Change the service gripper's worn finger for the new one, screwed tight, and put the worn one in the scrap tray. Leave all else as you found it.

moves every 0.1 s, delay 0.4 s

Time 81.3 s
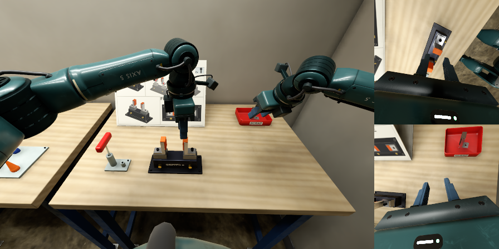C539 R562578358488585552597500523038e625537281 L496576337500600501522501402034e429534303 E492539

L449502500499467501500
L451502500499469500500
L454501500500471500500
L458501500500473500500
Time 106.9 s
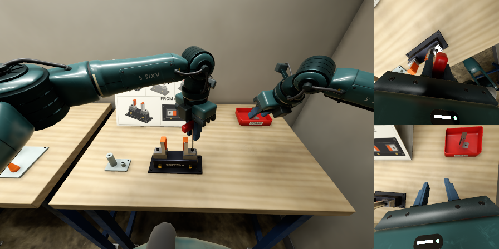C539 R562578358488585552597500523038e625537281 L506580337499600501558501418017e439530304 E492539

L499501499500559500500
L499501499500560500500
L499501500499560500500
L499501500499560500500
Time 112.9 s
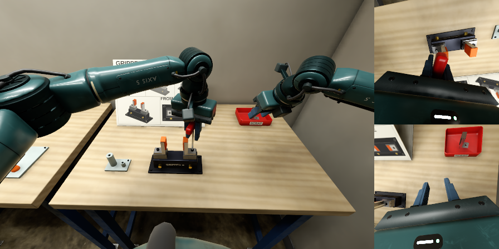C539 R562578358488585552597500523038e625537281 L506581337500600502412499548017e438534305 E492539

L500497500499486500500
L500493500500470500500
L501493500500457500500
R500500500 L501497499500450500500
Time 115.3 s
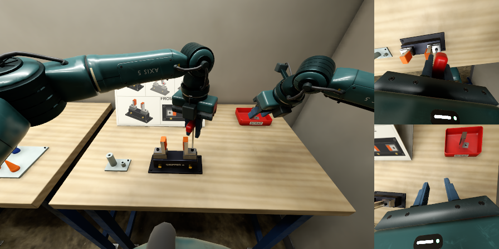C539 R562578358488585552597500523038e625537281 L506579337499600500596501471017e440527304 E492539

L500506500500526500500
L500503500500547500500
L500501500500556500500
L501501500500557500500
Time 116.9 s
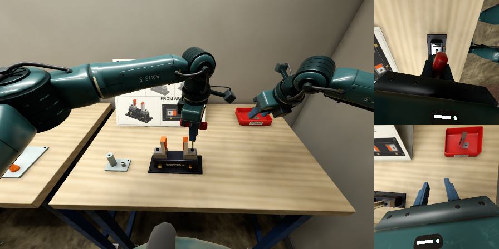C539 R562578358488585552597500523038e625537281 L507581337498600501466501406017e439531304 E492539

L499501500500557500500
L499501500500558500500
L499501500499558500500
L499501500499553500500
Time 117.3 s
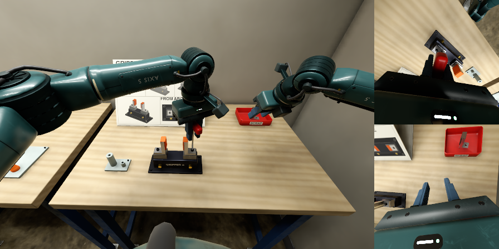C539 R562578358488585552597500523038e625537281 L506581337499600502403500476017e438533305 E492539

L500501500500534500500
L500501500500513501500
hold
hold
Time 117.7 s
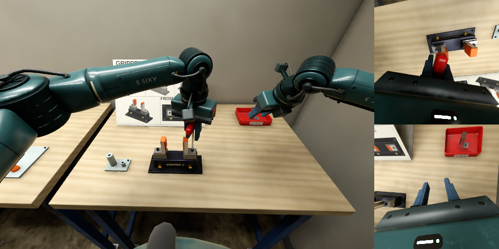C539 R562578358488585552597500523038e625537281 L506581337500600502413499549017e438534305 E492539

L500497500500486500500
L500493500500471500500
L500493500500458500500
L501497499500449500500
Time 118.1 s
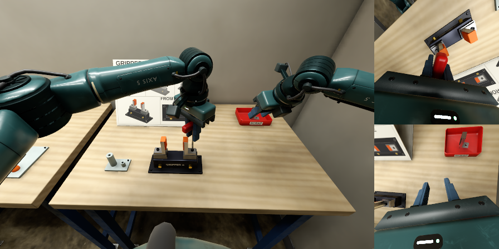C539 R562578358488585552597500523038e625537281 L506581337500600502431499573017e438534305 E492539

L501500500500445500500
L501500500501445500500e500493499
L501499500501446500500
L501499500500445500500
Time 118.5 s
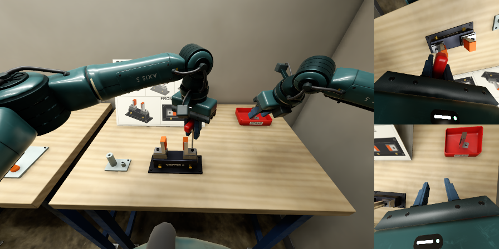C539 R562578358488585551597500523038e625537281 L506579337500600502409499543017e438533305 E492539

L500500501500444500500
L500500501501445500500
L501500501501445500500
L501500500500445500500
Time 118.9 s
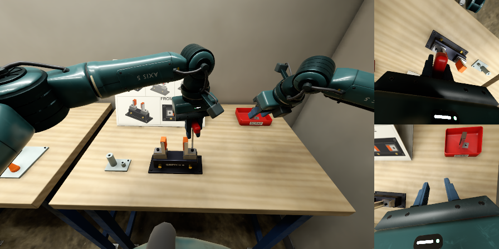C539 R562579358488585552597500523038e625537281 L506579336499600502407500463017e439531304 E492539

L500499501500445500500
L499499501501445500500
L499500501501445500500
L500500500500444500500
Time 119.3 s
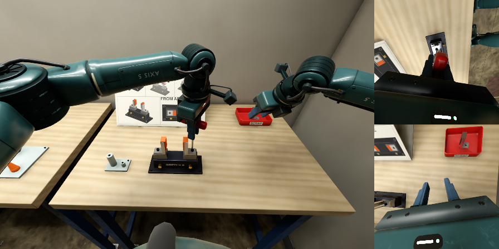C539 R562579358488585551597500523038e625537281 L507579337498600501464501407017e440529304 E492539

L500500500500445500500
L499500501501445500500
L499500501501445500500
L499500500500445500500
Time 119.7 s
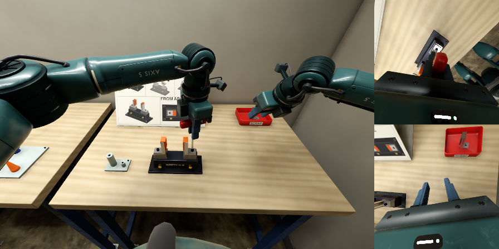C539 R562579358488585551597500523038e625537281 L506579337498600501553501415017e440528304 E492539

L499500500500445500500
L499500500500449500500
L500504499500471500500
L500507500500497500500
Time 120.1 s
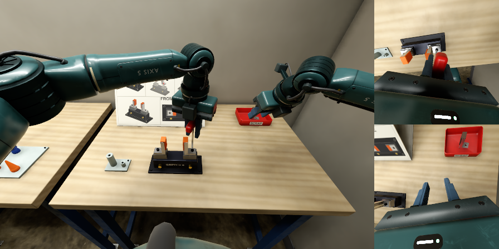C539 R562579358488585551597500523038e625537281 L506579337499600500596501471017e439526304 E492539

L500506500500525500500
L500502500500545500500
L501501500500553500500
L501501500500555500500
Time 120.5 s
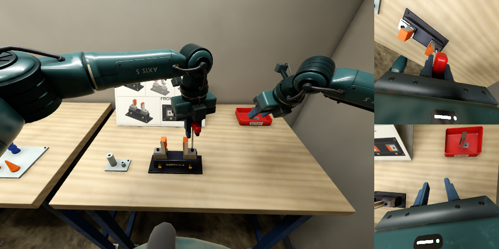C539 R562579358488585552597500523038e625537281 L506580337500600500593500537017e439525303 E492539

L501501500500556500500
L500501500499556500500
L500501500499556500500
L500501499500556500500
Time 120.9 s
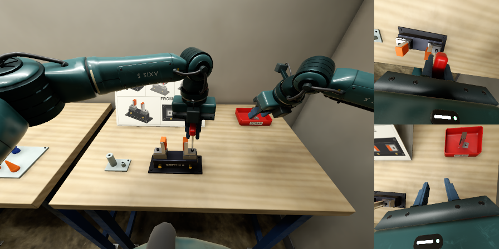C539 R562579358488585552597500523038e625537281 L506581337499600500598501482017e439527304 E492539

L500501499500555500500
L500501499500556500500
L500501499499555500500
L500501499499555500500
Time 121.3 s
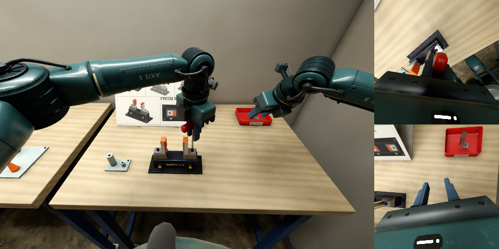C539 R562579358488585552597500523038e625537281 L506581337499600500553501415017e440529304 E492539

L500501499499556500500
L499501499500556500500
L499501499500556500500
L499501500499556500500
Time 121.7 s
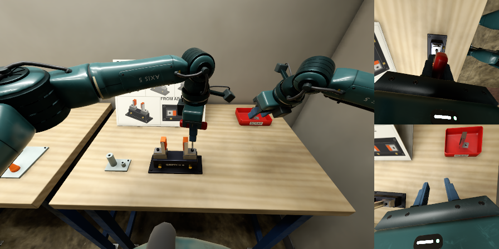C539 R562579358488585551597500523038e625537281 L507581337499600501473501404017e439531304 E492539

L500501500499556501500
L500501500500553500500
L500501500500535500500
hold
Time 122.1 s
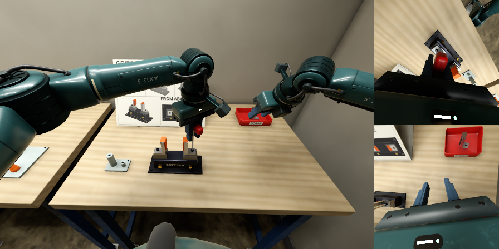C539 R562579358488585552597500523038e625537281 L506581337499600502407500464018e438533305 E492539

hold
hold
L500500500500485500500
L501499500500470500500
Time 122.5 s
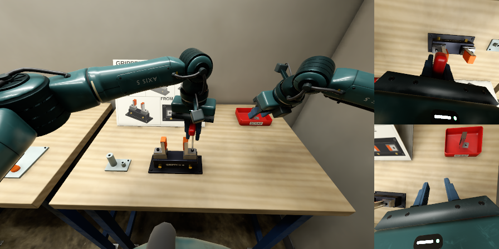C539 R562579358488585552597500523038e625537281 L506581337500600502402500521018e438533305 E492539

L501496500500477500500
L500490500500490500500
L500479500500490500500
L499469500500483500500
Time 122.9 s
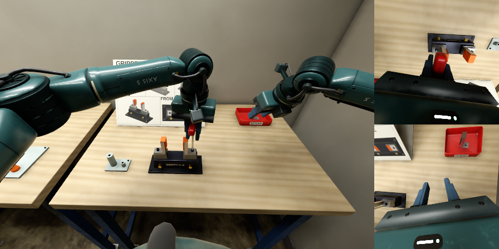C539 R562579358488585552597500523038e625537281 L506581337500600502401499514018e438533305 E492539

L492463500500471500500
L482465501500460500500e488476494
L468477501500453500500
L458490500500449500500
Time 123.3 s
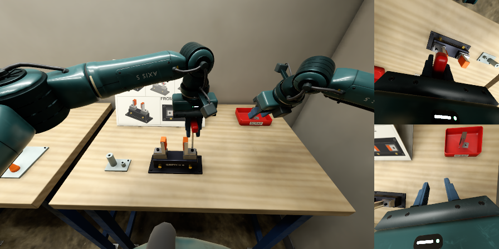C539 R562579358488585551597500523038e625537281 L506576336499600502401500488018e439531304 E492539

L453497500500447500500
L453499500500448501500
L453499500500448501500
L453500500500447500500
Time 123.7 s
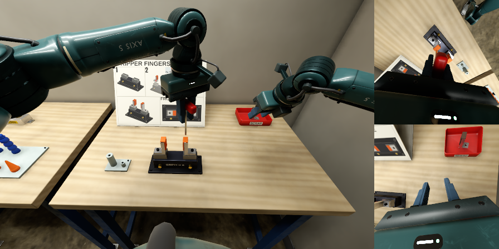C539 R562579358488585552597500523038e625537281 L499563337499600502421500438018e433522302 E492539

L453503500500447500500
L453507500499447500500
L454509500499448500500
L453510500499447501500e470501479
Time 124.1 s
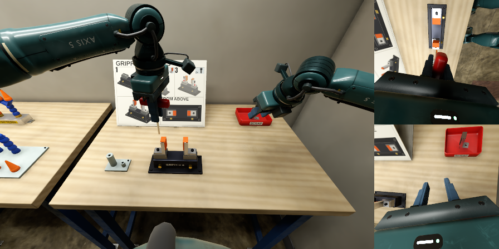C539 R562579358488585551597500523038e625537281 L478562337498600501488501401018e416521297 E492539

L455510500500449501500e474501480
L457510500500452501500e476503480
L463515500500459500500e480505483
L472520500500468500500e484508487
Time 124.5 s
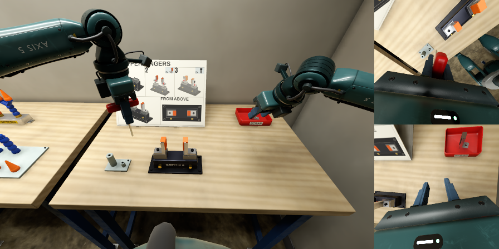C539 R562579358488585551597500523038e625537281 L458565337499600500563500422018e401522289 E492539

L483524499500481500500
L493525499500492501500
L499522500
L500518500
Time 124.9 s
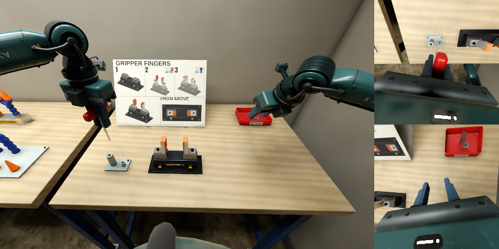C539 R562578358488585551597500523038e625537281 L438571337500600499599500487018e389524280 E492539

L500510500
hold
L500500500
hold
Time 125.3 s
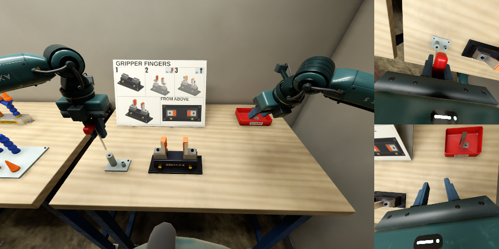C539 R562579358488585551597500523038e625537281 L435580337499600499600501500018e388528279 E492539

hold
L501503500
L501507501499500499500
L501510501
L500511500500500500500
L500516499
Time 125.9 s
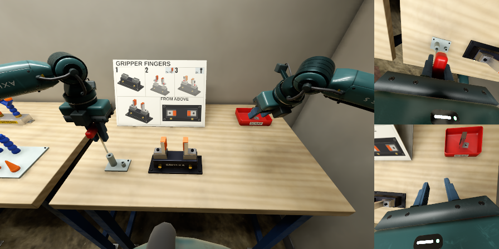C539 R562579358488585551597500523038e625537281 L435583337500600499600500499018e387529279 E492539

L500521499
L500523500
L500521500
L500517500
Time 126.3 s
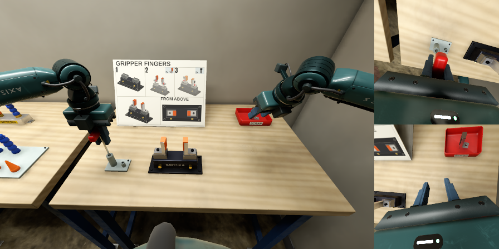C539 R562579358488585551597500523038e625537281 L435587337500600499600500499018e388530280 E492539

L499511500
L500505500
hold
L500500500
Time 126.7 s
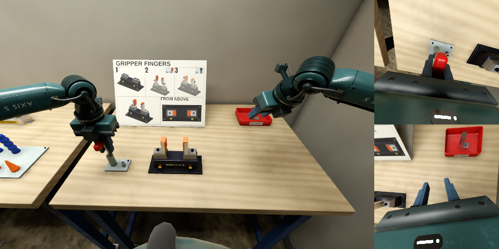C539 R562579358488585551597500523038e625537281 L435598337500600499600500499017e387535280 E492539

hold
L500500500500500500527
hold
hold
hold
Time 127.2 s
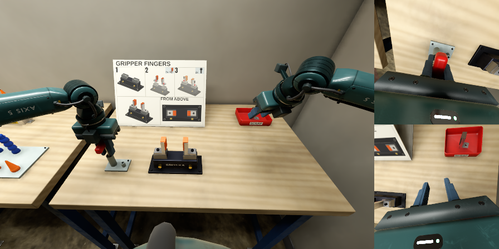C539 R562579358488585551597500523038e625537281 L435599337500600499600500499017e387536280 E492539

hold
hold
L500498500
L500487500
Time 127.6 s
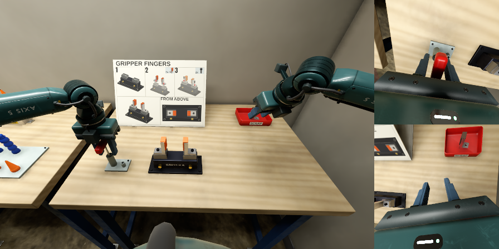C539 R562579358488585551597500523038e625537281 L435599337500600499600500499041e387536280 E492539

L500474501
L500463502501500500500
L500459505504500500500e500480496
L499463512510500501500
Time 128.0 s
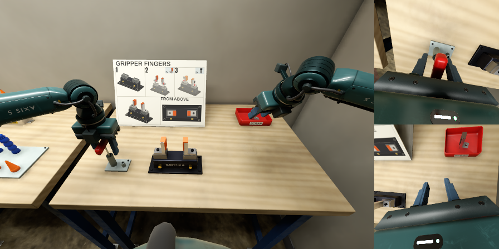C539 R562579358488585551597500523038e625537281 L435598337500600499600500499044e387536280 E492539

L498472518515500502500
L498479522518500501500
L498481522519500501500
L498483520518500502500
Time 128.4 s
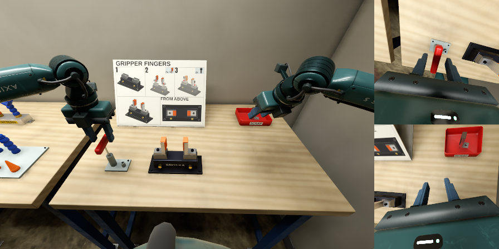C539 R562579358488585551597500523038e625537281 L435582339500600504600500499044e387530279 E492539

L499484519516500502500
L500491511510500501500
L500497504
hold
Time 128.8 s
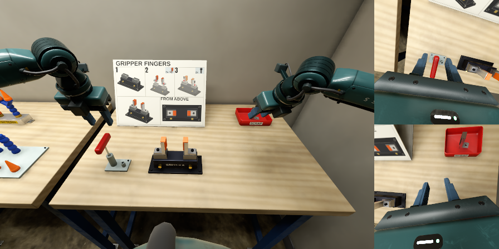C539 R562579358488585551597500523038e625537281 L434573347498595530600502500044e385526276 E492539

hold
hold
hold
L499501499
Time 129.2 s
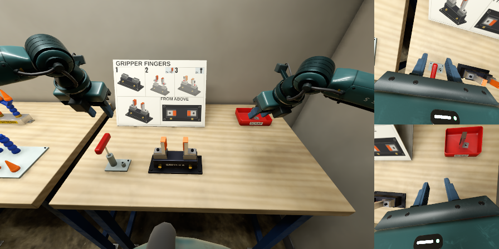C539 R562579358488585552597500523038e625537281 L434569351496591541600504500044e384525275 E492539

hold
hold
hold
hold
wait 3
